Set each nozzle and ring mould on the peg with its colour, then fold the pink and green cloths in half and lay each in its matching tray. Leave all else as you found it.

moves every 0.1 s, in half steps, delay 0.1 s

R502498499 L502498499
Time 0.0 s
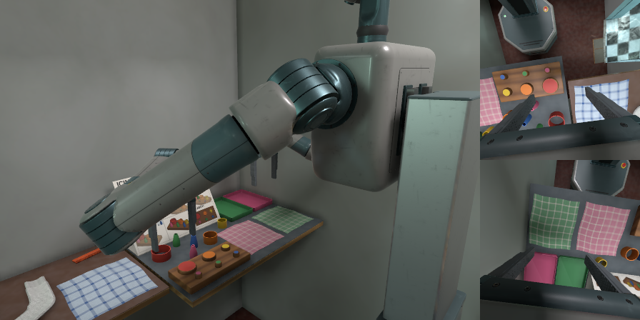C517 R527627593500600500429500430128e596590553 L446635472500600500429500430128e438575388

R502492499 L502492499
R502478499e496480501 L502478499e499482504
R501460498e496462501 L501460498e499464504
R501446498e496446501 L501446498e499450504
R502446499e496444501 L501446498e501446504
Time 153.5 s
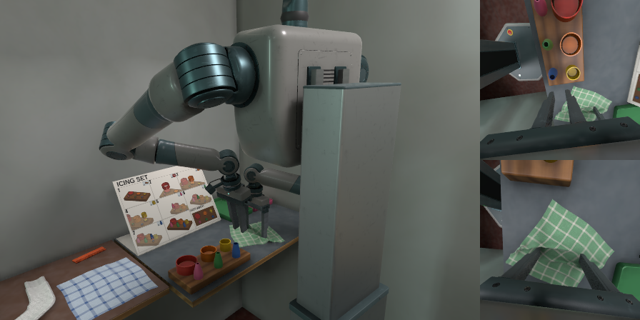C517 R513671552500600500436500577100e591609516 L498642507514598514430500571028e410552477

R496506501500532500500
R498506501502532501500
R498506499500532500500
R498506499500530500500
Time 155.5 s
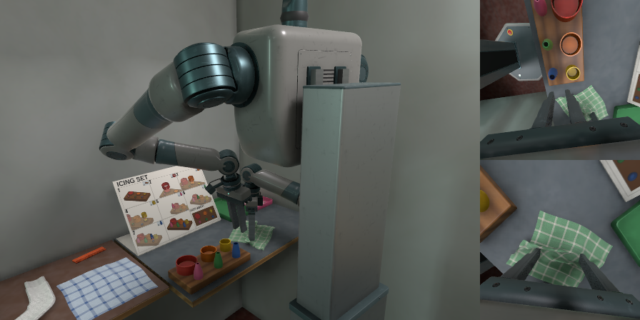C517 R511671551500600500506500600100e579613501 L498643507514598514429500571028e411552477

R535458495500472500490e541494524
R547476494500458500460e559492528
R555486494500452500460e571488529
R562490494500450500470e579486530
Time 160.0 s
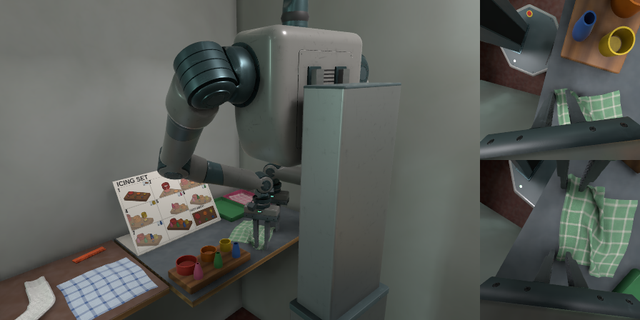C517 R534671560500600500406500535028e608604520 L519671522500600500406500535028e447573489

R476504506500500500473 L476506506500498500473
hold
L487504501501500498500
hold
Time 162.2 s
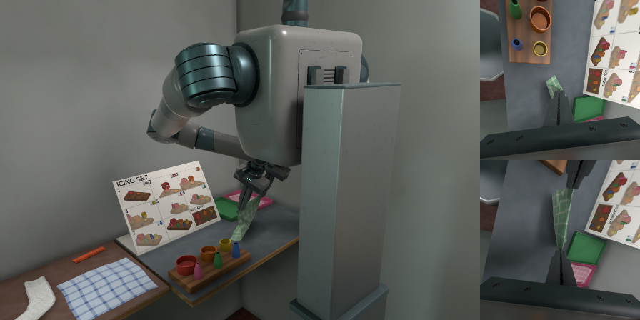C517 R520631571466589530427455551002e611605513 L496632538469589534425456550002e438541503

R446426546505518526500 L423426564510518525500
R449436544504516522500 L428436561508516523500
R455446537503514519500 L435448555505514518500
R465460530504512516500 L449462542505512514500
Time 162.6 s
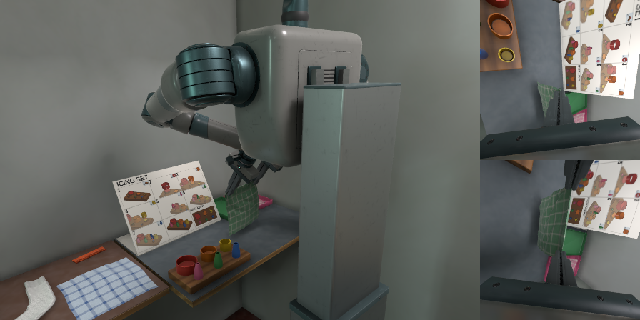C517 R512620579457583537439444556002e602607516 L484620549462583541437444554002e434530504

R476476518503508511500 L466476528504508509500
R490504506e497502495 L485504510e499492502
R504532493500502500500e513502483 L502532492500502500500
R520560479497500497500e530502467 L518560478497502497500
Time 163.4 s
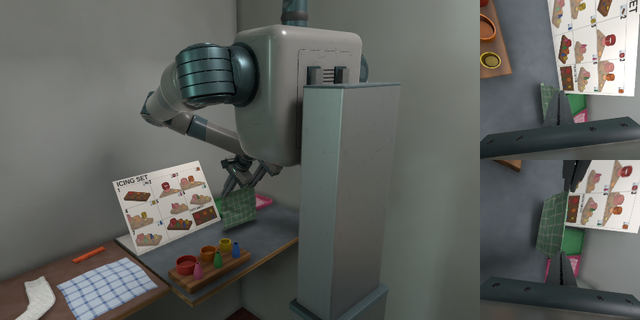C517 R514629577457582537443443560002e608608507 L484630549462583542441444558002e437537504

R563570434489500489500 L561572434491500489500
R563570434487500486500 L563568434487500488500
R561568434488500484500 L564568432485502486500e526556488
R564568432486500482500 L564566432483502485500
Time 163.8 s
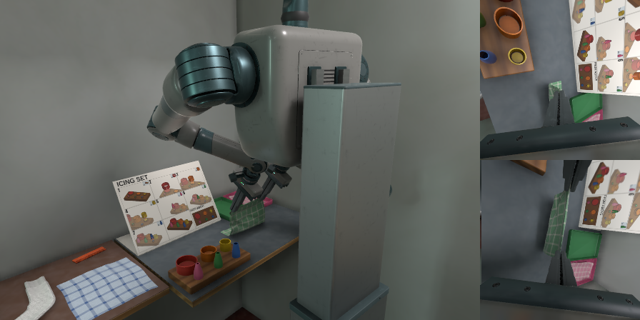C517 R522640569461586532440450562002e615607500 L493640540466586538438450560002e440545503

R564564432484500481500 L564564432482500483500e515564475
R558556439484500481500 L558556439484500483500e508576463
R550546447488500484500 L550546447485500486500e506568464
R538534459491500487500 L538534459489500489500e507548475
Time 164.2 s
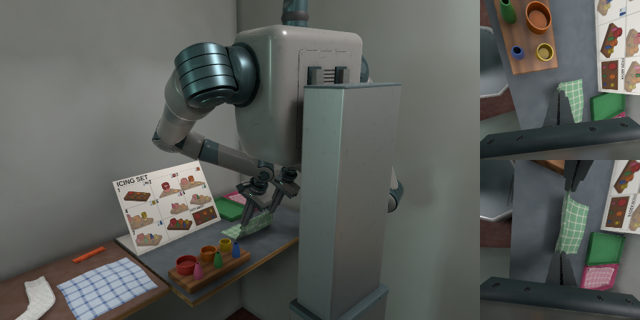C517 R533651557470592524435462566002e621605492 L504651529475593528434463565002e443558498

R527524470492502490500 L527524470
R515512481 L515514481495500495500
R507506489
hold
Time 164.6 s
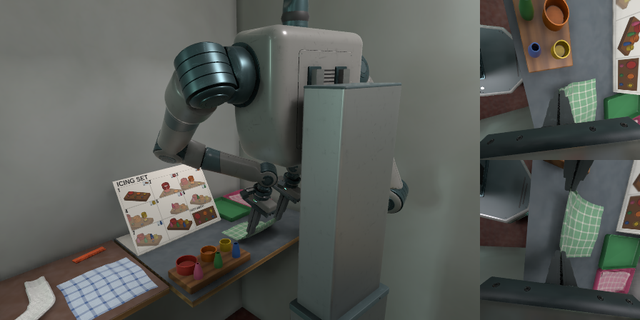C517 R537655553475595521434468568002e622605490 L508655524479595524433468567002e444561496

R501500496500500500500
hold
hold
hold
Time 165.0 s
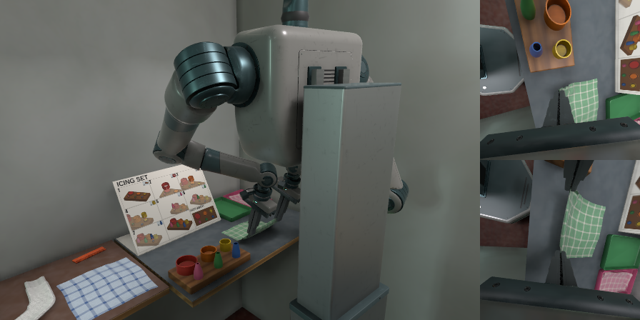C517 R538656553476595521434468568002e623605490 L508656524479595524433469567002e444562496

R489480511497502495500 L488482513496502499500
R476466529496504493500e455514558 L473466532493504496500
R455456552496506493500 L449456557490506497500
R439460571496506493500 L434460577492506498500
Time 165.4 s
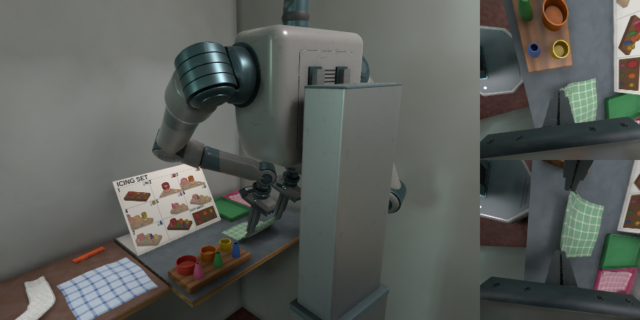C517 R537654554477595520434470569002e620606493 L507654526480595522433470568002e442559496

R431478581494504492500 L424480589491504495500
R427500586491504489500 L421502593488504491500e463462500
R432530581486502484500 L425530587483502485500e474482495
R437552572481502478500 L432552577480502480500
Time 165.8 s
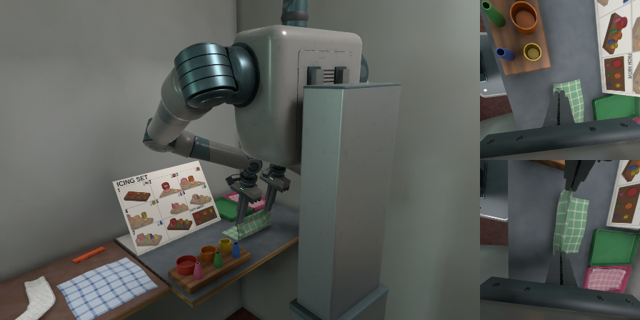C517 R525651569483597516435477572002e600609512 L494651541484597516434477572002e435551497

R449566557479502478500 L446566562481500478500
R462570541481500478500 L459572543483500479500
R475566524486500484500 L474568526486500482500
R486558513489500489500 L486560513489500487500
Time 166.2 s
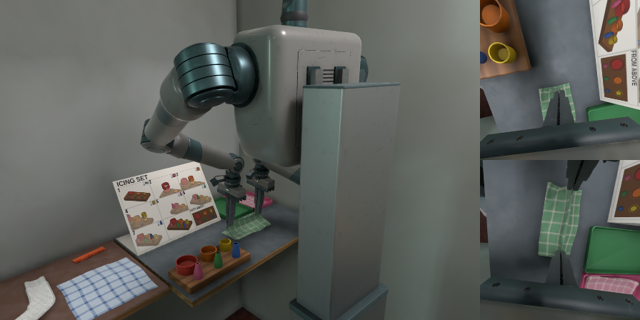C517 R517661578495600504433494574002e585607523 L486661551495600504433494574002e436555495

R495542505 L495544505494500492500
R498528501497500497500 L498530501497500495500
R498514501499500498500 L498516501
R495506503501500498524 L495506503500500500524
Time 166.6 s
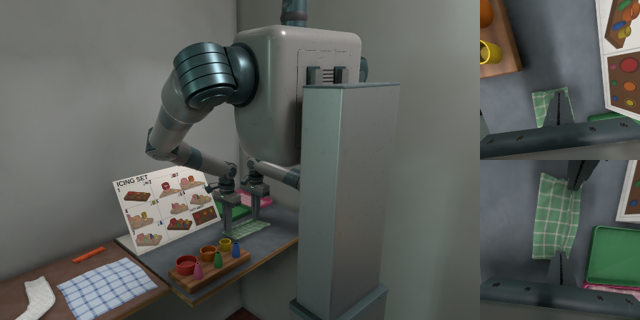C517 R516668579499600500433499574002e582607524 L484668553500600500433500574002e438559494

R490500506 L491500504500500500500
R490496508500498500500 L490494506
R492478506500490500500e496490522 L491468504
R494460498500480500500e505488526 L490438497e467458508
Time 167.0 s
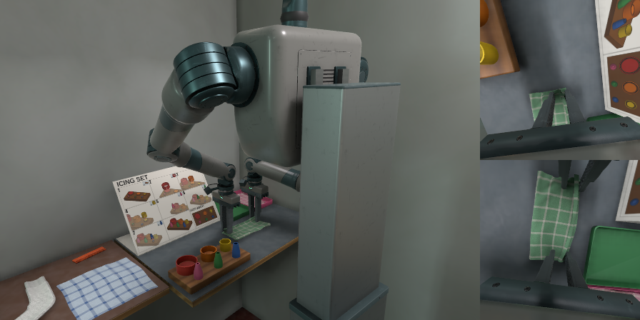C517 R514669581500600500433500574026e580607526 L483669554500600500433500574026e438559494

R491450487500470500500 L480410474
R483450477500462500500 L465402447500498500500
R481462472500458500500 L446416417
R479476470500454500500 L431436396
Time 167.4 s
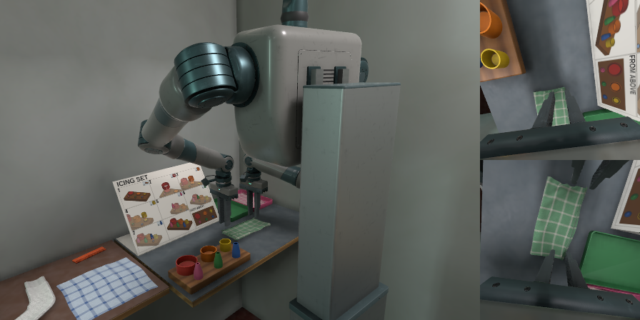C517 R513662579500600500421499562026e581605529 L480656550500600501432499574026e426549492

R478488467500454500500 L422452384498496499500e389460427
R475494462500452500500 L421460379e393462419
R472498459500452500500 L419462379498496499500e397462412
R470498457500452500500 L421466379498496499500e405464408
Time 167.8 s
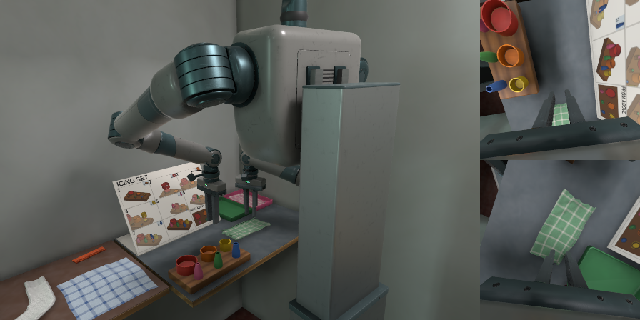C517 R509660575500600501409499542026e582604531 L469649535500600501431499573026e412545483

R470498457500452500500 L427468387
R470498457500452500500 L438474400498496499500
R470498457500452500500 L457480430
R470498457500452500500 L474488458
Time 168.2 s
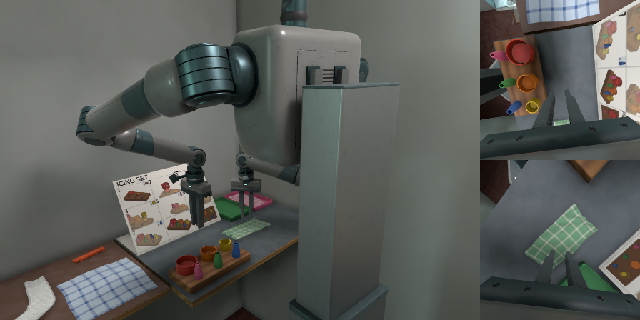C517 R504660567500600501401500513026e581604532 L456643515500600501430499571026e396539466

R470498457500452500500 L489494480
R470498457498452499500
R470498457498450499500
R470498457500452500500
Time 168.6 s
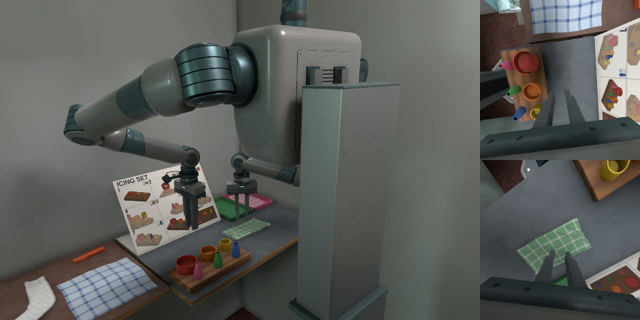C517 R499660561500600501401500486026e579603534 L454642512500600500429500571026e394538464

R470498457500452500500
R471498455500452500500
R470498457500452500500
R470498457500452500500
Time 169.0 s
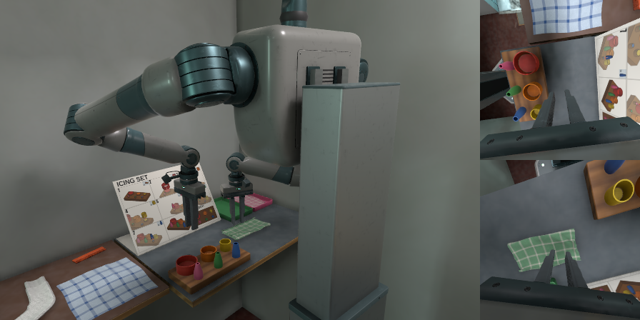C517 R495660555500600501407500463026e577602535 L453642512500600500429500571026e394538464

R472498459498454501500
R475498462498458501500
R483498472500470500500
R488498482500482500500
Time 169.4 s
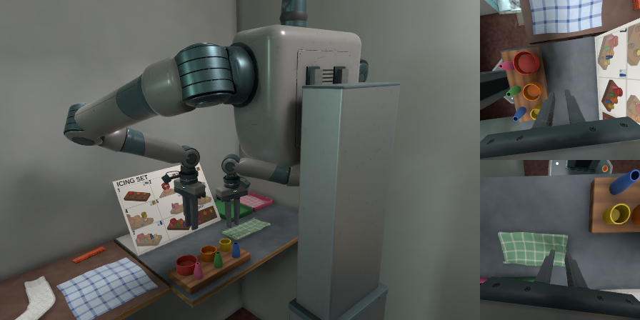C517 R489660548500600500421500439026e573601536 L453642512500600500429500571026e394538464

R494498490500490500500
hold
hold
hold
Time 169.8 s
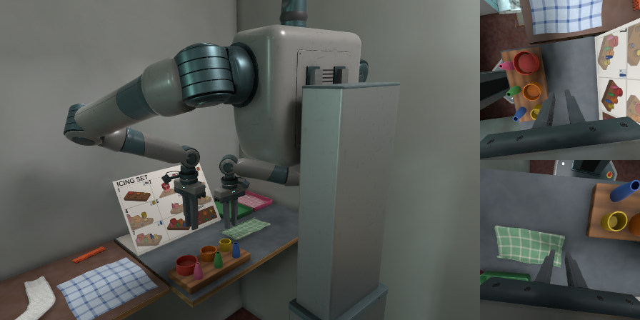C517 R488660546500600500425500434026e572601537 L453642512500600500429500571026e394538464

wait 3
L502498499
hold
hold
R501524504502500499504e495498505
R499548510503498497500
R499562512
R499558512503498497500
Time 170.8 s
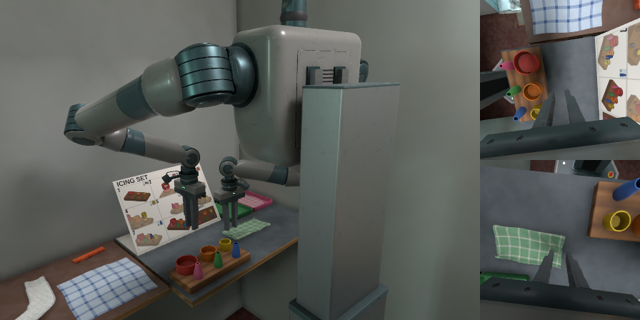C517 R488665547501600501425502433030e572601537 L454642512500600500429500571026e394538464

R500540506
R501524502
R502510501
R504504501501500502494
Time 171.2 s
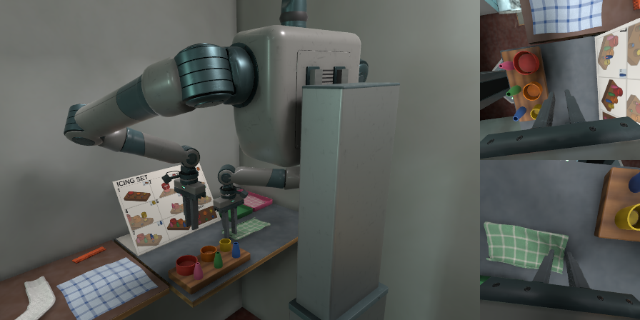C517 R488671548502600502426503433031e571601536 L454642512500600500429500571026e394538464

R507504504
R509504506500500500490
R511504507500500500500
R511504507500500500493
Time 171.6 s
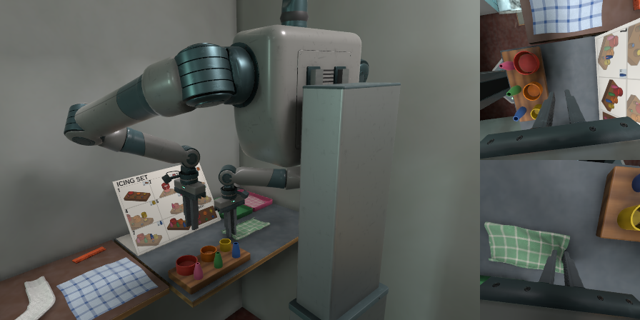C517 R488671549502600503426503433017e571601536 L454642512500600500429500571026e394538464

R512504508
R511504507500500500495
R512504508
R512500508500500500500
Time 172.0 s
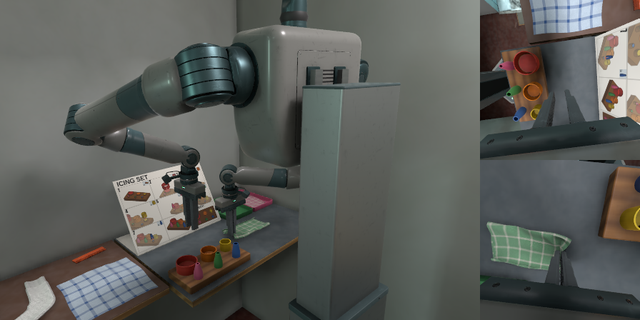C517 R489671550502600503426503433004e572601537 L454642512500600500429500571026e394538464

R514478508503500505500
R516452510506500510500
R516428510507500512490
R514420508507500514500
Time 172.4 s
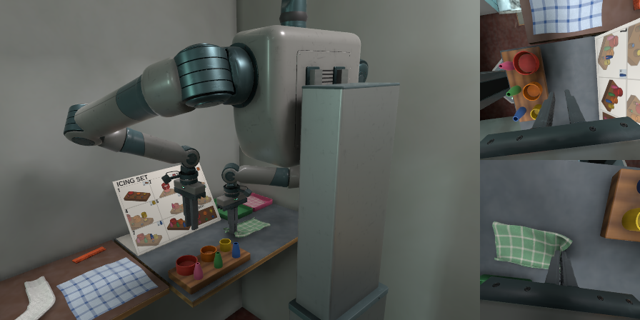C517 R491667552499600504426502433003e578601538 L454642512500600500429500571026e394538464

R512436508506500510500
R507460504504500507500
R504480501
hold
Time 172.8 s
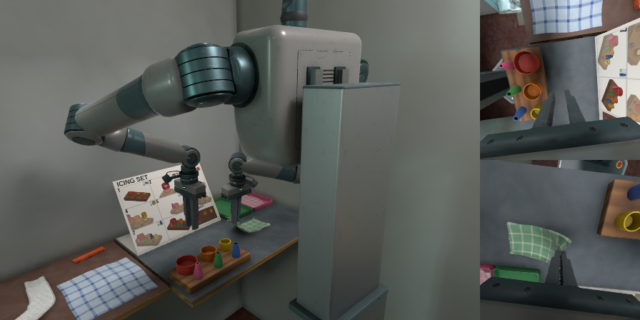C517 R493658553493599507426500433003e582600540 L454642512500600500429500571026e394538464

R501496498
hold
hold
R511476507503508505500
R521450516508518508500
